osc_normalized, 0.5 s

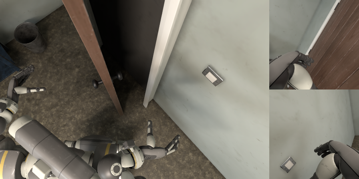R 268 -372 1422, 84 -31 -45, -40 -91 -12, 81, tips 13 -10 103, 18 89 104, 3 89 105, -11 90 102, -24 88 86. L 422 77 1389, 55 -76 -35, -80 -60 6, 81, tips 13 10 103, 18 -89 104, 3 -90 105, -11 -90 102, -24 -88 86. Camera 219 -284 2088, 26 2 -97, 7 -100 0

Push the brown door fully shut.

[0.000, 0.000, 0.000, 0.000, 0.000, 0.000, -0.43, 0.320, 0.384, -0.117, 0.022, 0.160, -0.101, 0.000, 0.160, -0.053, -0.013, 0.111, -0.054, -0.022, 0.038, -0.025, 0.000, 0.000, 0.000, 0.000, 0.000, 0.000, -1.00, 0.000, 0.000, 0.000, 0.000, 0.000, 0.000, 0.000, 0.000, 0.000, 0.000, 0.000, 0.000, 0.000, 0.000, 0.000]
